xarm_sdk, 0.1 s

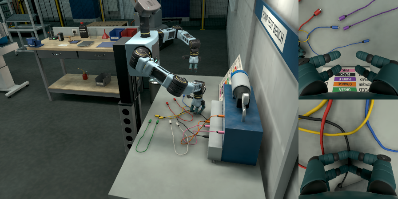R 408 -64 0, -1 0 -100, 52 85 0, 0, tips 19 -5 109, 19 7 109, -19 6 109, -19 -6 109. L 351 238 185, 0 0 -100, 1 100 0, 29, tips 19 23 109, 19 -23 110, -19 -23 110, -19 23 110. Base. Camera 482 -1443 917, -25 83 -50, 97 25 -6
right.set_servo_cartesian([408.4, -64.2, 0.3, -180.0, -0.5, 148.7])
right.set_gripper_position(0)
right.move_thumb(18.6, -5.0, 108.9)
right.move_index(18.6, 7.1, 108.8)
right.move_middle(-18.6, 6.0, 109.2)
right.move_ring(-18.6, -5.5, 109.3)
left.set_servo_cartesian([351.3, 238.1, 184.6, -179.9, 0.1, 179.4])
left.set_gripper_position(223)
left.move_thumb(18.6, 22.6, 109.2)
left.move_index(18.6, -22.9, 109.6)
left.move_middle(-18.6, -22.9, 109.6)
left.move_ring(-18.6, 22.9, 109.6)
base.move(0.0, 0.0, 0.0)

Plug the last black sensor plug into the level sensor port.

right.set_servo_cartesian([373.2, -41.1, 3.7, -179.9, -0.6, 144.4])
right.move_thumb(18.6, 8.4, 96.5)
right.move_index(18.6, -13.1, 88.1)
right.move_middle(-18.6, -13.4, 88.7)
right.move_ring(-18.6, 15.0, 87.9)
left.set_servo_cartesian([350.7, 238.4, 184.5, -179.9, 0.2, 179.4])
left.set_gripper_position(224)
left.move_thumb(18.6, 23.2, 108.7)
left.move_index(18.6, -22.8, 109.7)
left.move_middle(-18.6, -22.8, 109.7)
